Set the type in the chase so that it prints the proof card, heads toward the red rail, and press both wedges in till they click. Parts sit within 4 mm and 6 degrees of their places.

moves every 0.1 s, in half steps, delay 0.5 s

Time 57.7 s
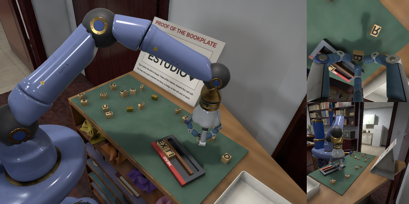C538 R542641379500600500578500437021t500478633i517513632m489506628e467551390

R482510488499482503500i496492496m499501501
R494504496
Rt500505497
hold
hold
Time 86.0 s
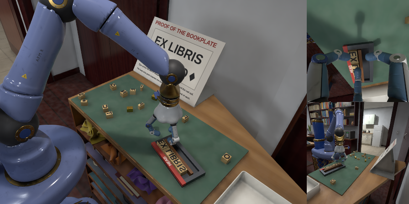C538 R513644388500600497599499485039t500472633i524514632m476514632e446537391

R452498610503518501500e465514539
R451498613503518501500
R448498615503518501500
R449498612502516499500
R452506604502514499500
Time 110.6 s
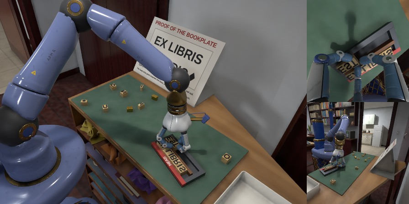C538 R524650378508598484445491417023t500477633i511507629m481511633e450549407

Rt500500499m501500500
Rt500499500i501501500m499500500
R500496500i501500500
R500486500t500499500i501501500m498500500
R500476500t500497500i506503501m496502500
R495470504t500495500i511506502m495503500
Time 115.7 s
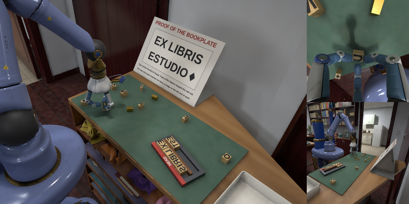C538 R451649432499600500481500402021t500478633i516513632m490506628e401533399

R603500422499428498500i498493497m498501501
R606502419499426498500t500504498
R607500416499426498500
R607500416499426498500i497494497
R608500418499428498500
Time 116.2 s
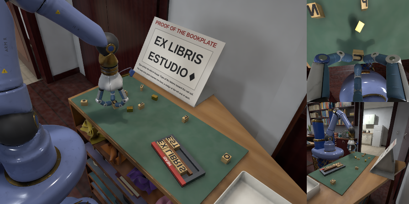C538 R466640421498600500517500401021t500477633i517512633m489506629e409528390

R609500420499426498500t500505497i496493497m501500500
R604500419499428498500e581528495
R602500418500428500500i496493496e582530488
R591508428499434498500e578530483
R578518438501442497500e570530480
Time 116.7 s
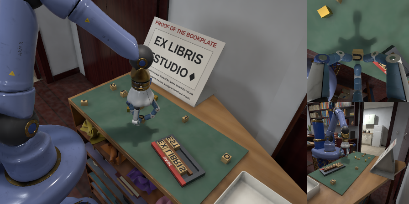C538 R495640398499600499575500434023t500477633i518511633m487507630e428529390

R559520455501458497500
R538516472499472498500
R517508488499486498500
R505502496
hold
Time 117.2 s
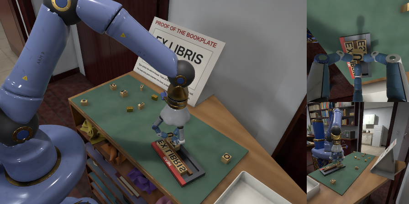C538 R521641378499600499600501491023t500477633i519511633m488507630e450537387

hold
R500506500494506496500
R500512500490510493500
R499516503
R498512501497502499500
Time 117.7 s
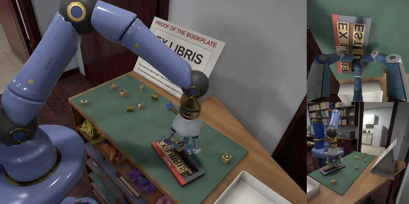C538 R528644372500600499600500509023t500477633i519511633m488507630e459541385

R494508501
R489504500
R494506501
R498510501
R498512501
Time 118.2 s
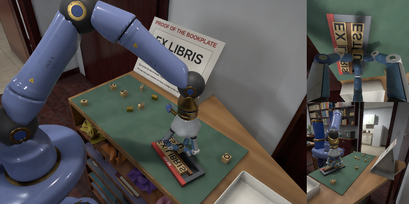C538 R528647372503600495600498504023t500477633i519511633m488507630e458542387

R497510503
R499508503
R499504503t500506497i495492496m501499499
Rt500505497
hold
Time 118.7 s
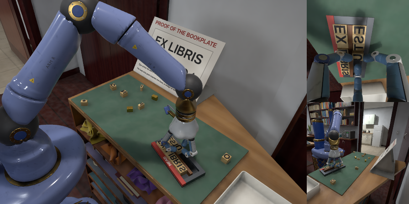C538 R527649373503600494600498504023t500477633i519511633m488507630e458542388

hold
Rt500503499i498496498
R501502502t500500501i499500500
R501500502t500499500i501500500m499501500
R500496500
R500486500t500498500i501500500m498501500
R499476503t500496500i504502500m492504502
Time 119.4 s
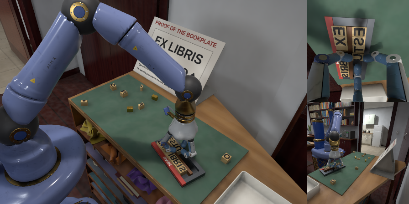C538 R527650373502600494600498504022t500477633i519512633m489506629e459543388

R497468508500498500500t500495500i505503500m489506503
R489468516500492500500i504502500m490506503
R475478537500482500500
R457492560501472502500m497502501
R441500585501462502500
R432502600501454502500t500501500
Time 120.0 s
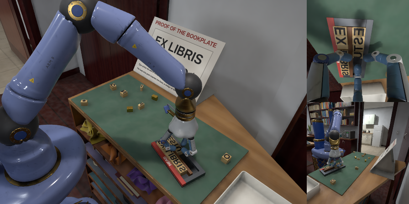C538 R527648374503600494600498504026t500475633i520512633m487508629e457542388

R427500606501452502500
R427498606501452502500
R428498606502450504500
R429498603502450504500
R431498602502452504500e467498519
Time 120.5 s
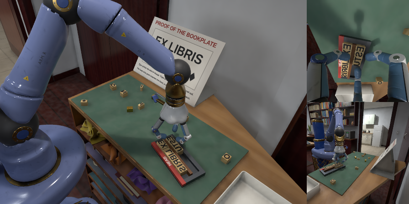C538 R519643386503600495597498524039t500471633i524514633m477513632e448536388

R430498605502452504500
R427498608502452504500
R429498607501452502500
R432498608501450502500
R432500608502450504500
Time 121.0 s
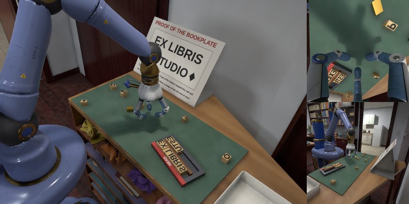C538 R500643414504600497577499564039t500472633i524514633m477513632e437532391

R431500607502452504500
R429500601501454502500
R433506592503456501500
R444514581503462501500
R459520562501472502500
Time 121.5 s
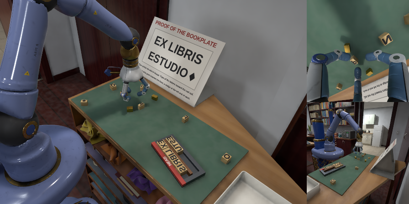C538 R481643443503600499541500591039t500472633i524514633m477513632e430534398

R474520540501482502500e495520528
R486512519e494510516
hold
hold
hold
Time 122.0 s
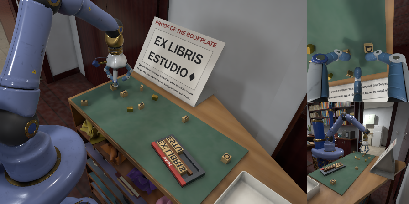C538 R464644469502600500501500600039t500472633i524514633m477513632e428540409

hold
R500500500500498500500
R502506499
R503520497500498500500
R501526497
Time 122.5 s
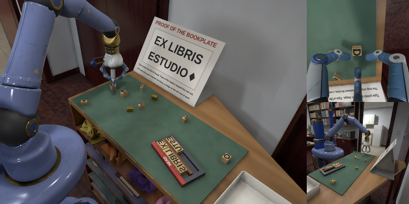C538 R460647475501600500493500600039t500472633i524514633m477513632e427543413

R499522498
R499514498t500505499i495497499m504498500
R500508500
R500504500t500505500i495497500m504498500
R500502500t500503500i496497500m504498500
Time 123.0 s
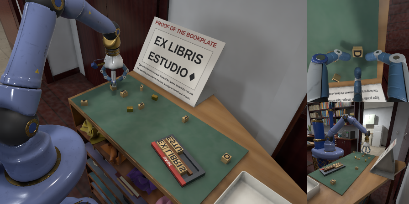C538 R460650475501600500491500600039t500472633i524514633m477513632e427544413

Rt500499500i499499500m504498500
Rt500500499i497498498m502499499
Rt500502498i495497496m503498497
R500498500t500504497i494496495m505497496
Ri495495496
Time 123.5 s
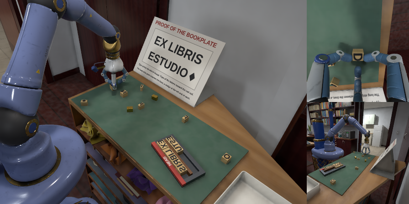C538 R460653474501600500491500600029t500477633i520512633m480512632e428545414

R500492500t500506497i495494497m504497498
R500484500i495493498
R503472497m501499500
R507462490500504500500t500506497
R517454475500512500500
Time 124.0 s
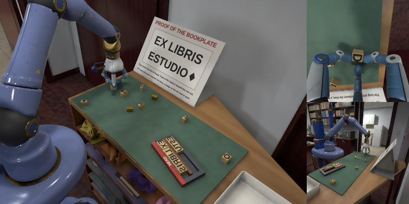C538 R460653474501600500491500600024t500477632i517512631m486508629e428545414

R535454450500522500500i496492495
R552466425500532500500
R566484401498542501500
R575496391498546501500
R576500390498548501500i496491496
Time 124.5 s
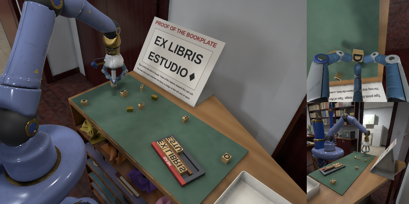C538 R461646473501600500493500600022t500477632i516512633m488506628e427542412

R576498388498548501500
R577498386500548500500
R576500388499548498500e517494475
R576500390497548499500e521500484
R576500390498548501500
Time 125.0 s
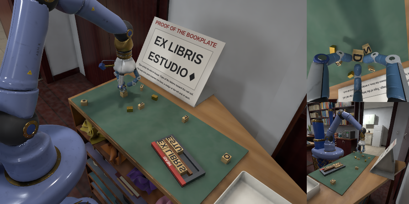C538 R477640450501600500527500596022t500477632i516512632m488506629e430535400

R578500385498548501500t500506497i497490496
R578498385497548499500
R577500386497548499500
R576504388499548498500
R575504391499548498500
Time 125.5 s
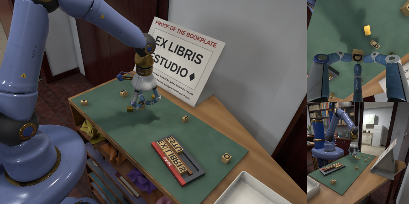C538 R497640420500600500566500575022t500477632i517512632m488506629e435532391

R572506394499546498500
R565512404500540500500e556532493
R551516423497532499500
R537516449497522499500
R522512471499512498500
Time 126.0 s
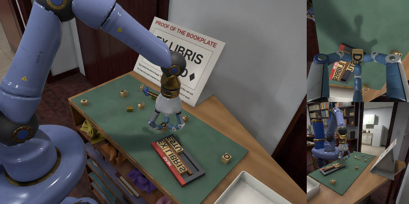C538 R517641389500600500592500539022t500477633i518511633m488506629e447535387

R508506488
hold
hold
hold
R501506502497506497500
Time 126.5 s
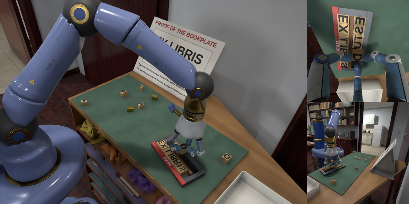C538 R531644369499600499600501510022t500477633i518511633m488506629e460543384

R499512503494510496500
R498514501
R497512499
R493508499
R489506500
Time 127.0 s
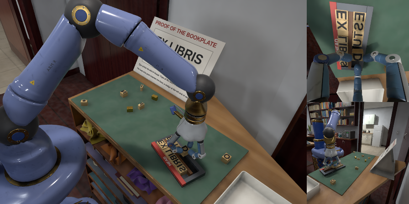C538 R531645368500600499600500509022t500477633i518511633m488506629e461543384

R491506500
R497510499
R498512501
R497512503
R497508503
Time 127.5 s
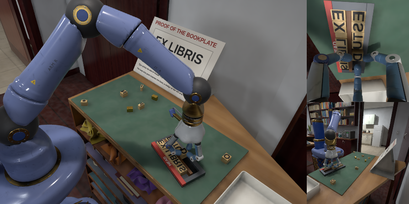C538 R530648368501600496600499505022t500477633i518511633m488506629e461544385

R499504503
hold
hold
Rt500503499i497495498
R499502503t500500501i499500500
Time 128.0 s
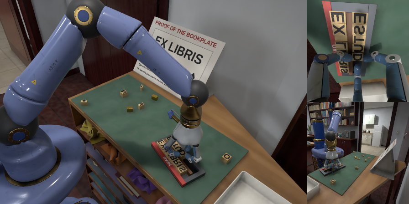C538 R530650369501600496600499505022t500477633i518511633m488506629e462544386

Rt500499500i501500500m499501500
R500498500t500499500i501500500
R502488499t500498500i502500500
R500476500t500497500i502501500m498501500
R497466508500494500500t500494500i505503499m491505502
R493466518500486500500t500496500m490506503
R485480541500466500500t500498500m491505503
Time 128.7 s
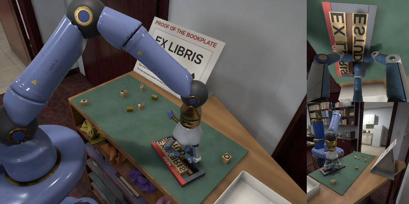C538 R530651369501600496600499505022t500477633i518512633m488507629e462544386

R475494568501444502500m495503502
R468498597501422502500i501500500
R462498617501406502500
R458498623501400502500m499501501
R459500621501400502500
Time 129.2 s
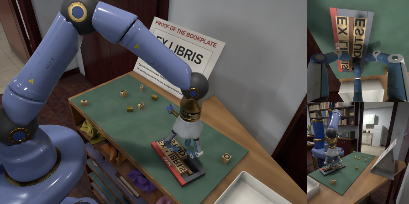C538 R529644371502600496600499510035t500472633i522514633m481511630e458541385

R459500621501402502500
R458500623501400502500e487504525
R458500623501400502500e491510530
R460502622503402501500e498514529
R458500623501400502500
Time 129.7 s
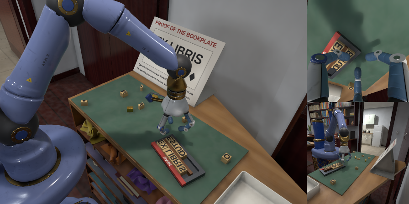C538 R521644397503600498568500574040t500472633i524514632m477514632e451538388

R458500623501400502500
R456498624501400502500
R453500621501402502500
R459508610503412501500
R467516593502424499500
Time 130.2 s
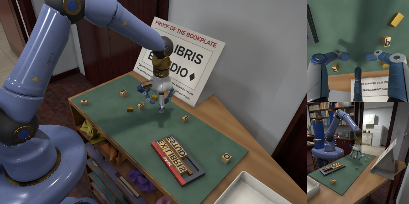C538 R510644430502600500482500598040t500472633i524514632m476514633e448539395

R477518567502444499500
R486514543502464499500
R494508520502482499500
hold
R500500500500500500500
